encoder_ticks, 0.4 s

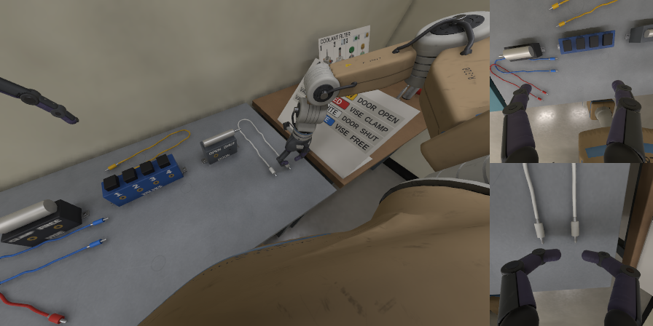R joints 102 52 -123 112 -66 -2 -120, 340 -355 56, 0 0 -100, -4 -100 0, 29, tips 0 -23 130, 0 23 130. L joints 142 3 -146 67 -69 66 -130, 454 231 366, 0 0 -100, 0 -100 0, 126, tips 0 75 146, 0 -74 147. Torso joints 567. Base. Head -26 54. Camera 85 -33 566, 52 -26 -81, -44 -90 0
3213,2636,652,3323,1301,2028,687,29,0,-23,130,0,23,130,3669,2085,386,2814,1267,2799,564,126,0,75,146,0,-74,147,567,0,0,2048,1754,2663

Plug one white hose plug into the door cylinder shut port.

3212,2645,649,3320,1304,2028,677,29,0,-23,130,0,23,131,3669,2075,388,2810,1266,2803,567,126,0,75,146,0,-74,147,567,-1,30,2114,1755,2663
